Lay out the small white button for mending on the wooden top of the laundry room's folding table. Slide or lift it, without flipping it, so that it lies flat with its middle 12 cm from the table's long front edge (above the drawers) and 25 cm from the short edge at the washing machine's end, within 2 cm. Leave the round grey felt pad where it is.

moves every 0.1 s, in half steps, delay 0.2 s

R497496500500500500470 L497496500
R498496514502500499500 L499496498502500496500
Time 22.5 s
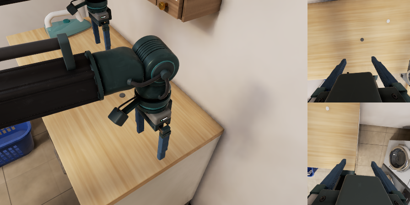C547 R500617325500600499557500418080e477554314 L455617427499600500557500418080e434554414

R498496538502500496500 L500496500506500491500
R497496564504500495500 L501494502509500489500
R497496584504500495500 L502492503511500485500
R496496597505498494500 L504490502513500481500
R496496600505498494500 L502488503515500479500
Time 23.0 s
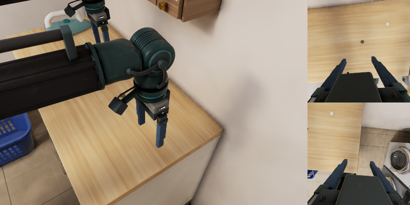C547 R499617340503600502557500418051e476554323 L456617428509599506557500418080e429554411

R496494597505500494500 L501486502515500479500
R497494598507500493500 L503484500513500481500
R498494596507500493500 L504482502513500481500
R496494597505500494500 L502480503513500481500
R497494598505500494500 L502478503515500479500
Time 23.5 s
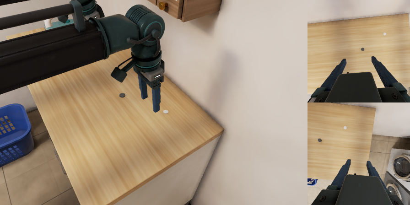C547 R499617364509599506558500418050e474554344 L457614428525595517557500418080e420554404

R496494597506500491500 L502476503515500479500
R496492587505498494500 L503476500513500483500
R497492574504498495500 L502476499511500485500
R499494553504500495500 L502482499509500489500
R499496533 L500488500505500494500
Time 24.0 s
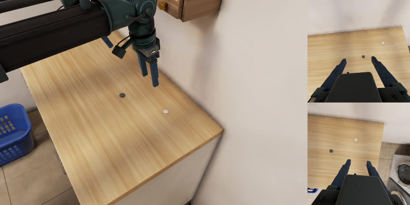C547 R499616388514599510558500419050e472554364 L458609429540587528557500418080e411554398

R499494516 L500490500502500496500
hold
R497496500
hold
hold
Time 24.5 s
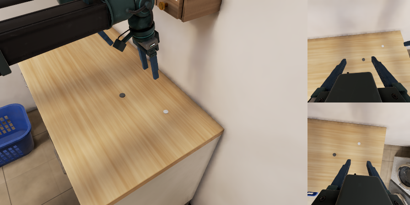C547 R499616393516598511558500419050e471554368 L458608429543585530557500418080e410554397

hold
L498496497
hold
L498496497
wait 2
R499498498 L498498497
R499504498e502510499 L498504497e502510499
R499516498e502520499 L499514498e500520500
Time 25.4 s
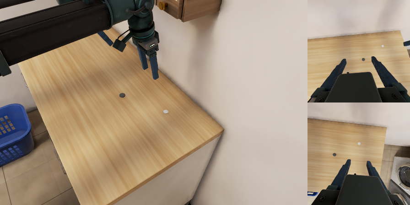C547 R499616393516598511558500419050e471554368 L458608429543585530557500418080e410554397

R499526498e500530500 L497526500e501530502
R497536500e500538500 L497536500e501538502
R497544500e503544500 L499544498e504544502
R499552498e504546502 L499552498e508546504
R499554498e507546503 L499554498e508546504
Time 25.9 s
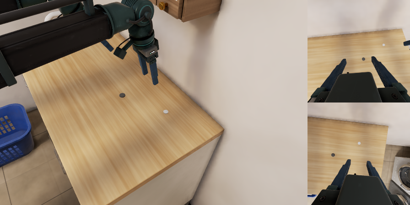C547 R498626393515598511558500419050e471562368 L458618429543585529557500418080e410562397

R499554498e504544502 L499552498e505544504
R499552498e503546500 L499548498e503546500
R499554498e503544500 L499550498e503544500
R499554498e503546500 L499550498e503546500
R499552498e500544500 L499548498e503544500
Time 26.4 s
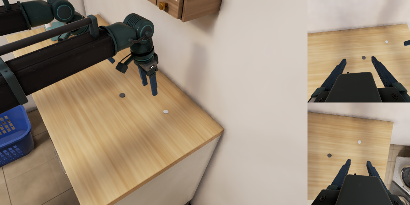C547 R499637393515598510558500419050e472575368 L458629429542586529557500418080e410575397

R497552500e500544500 L497548500e500544500
R497552500e500544500 L497548500e500544500
R499554498e503544500 L499550498e503544500
R499552498e503544500 L499550498e503544500
R499552498e502546499 L499548498e502546499
